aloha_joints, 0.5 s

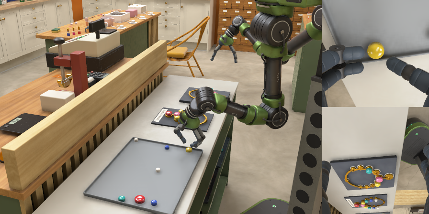R joints 9 42 76 35 -93 153, 700 -230 992, -14 22 -97, -84 -54 0, 126, tips 0 -75 146, 12 74 147, -12 74 147. L joints 71 -15 132 31 -91 133, 229 488 857, -2 0 -100, 96 28 -2, 28, tips 0 23 129, 12 -22 130, -12 -22 131. Torso joints 595. Base. Camera -712 1380 1608, 72 -57 -41, -62 -79 0
[1.246, -0.267, 2.296, 0.540, -1.589, 2.313, 0.22, 0.000, 0.023, 0.129, 0.012, -0.022, 0.130, -0.012, -0.022, 0.131, 0.162, 0.727, 1.332, 0.617, -1.615, 2.673, 1.00, 0.000, -0.075, 0.146, 0.012, 0.074, 0.147, -0.012, 0.074, 0.147, 0.595, 0.000, 0.000, 0.000]

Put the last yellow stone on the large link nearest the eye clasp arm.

[1.243, -0.278, 2.264, 0.535, -1.547, 2.301, 0.22, 0.000, 0.023, 0.129, 0.012, -0.022, 0.130, -0.012, -0.022, 0.131, 0.162, 0.727, 1.332, 0.617, -1.615, 2.673, 1.00, 0.000, -0.075, 0.146, 0.012, 0.074, 0.147, -0.012, 0.074, 0.147, 0.595, 0.000, 0.000, 0.000]
